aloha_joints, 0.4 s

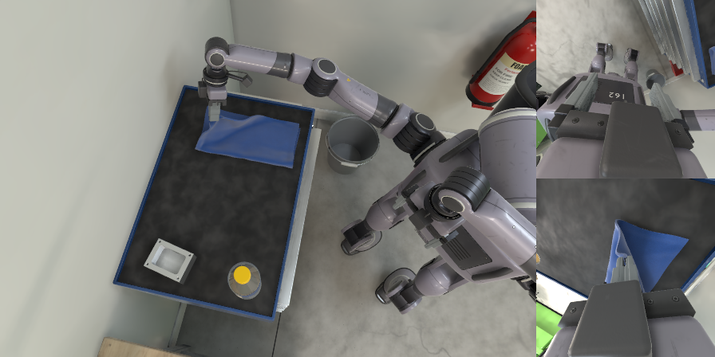R joints 113 64 -97 33 103 -97 -9, 474 -634 113, 30 20 -93, -29 -91 -29, 4. L joints 152 -3 -99 71 -28 100 -105, 274 -55 293, 0 0 -100, 0 -100 0, 94. Torso joints 354. Camera 655 -55 1070, -20 -31 -93, -84 54 0
[2.649, -0.059, -1.719, 1.232, -0.486, 1.749, -1.832, 1.00, 1.975, 1.115, -1.692, 0.572, 1.801, -1.685, -0.163, 0.04, 0.354]

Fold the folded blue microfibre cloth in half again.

[2.648, -0.058, -1.720, 1.233, -0.486, 1.748, -1.832, 1.00, 1.837, 1.340, -1.606, 0.678, 1.898, -1.388, 0.005, 0.01, 0.354]
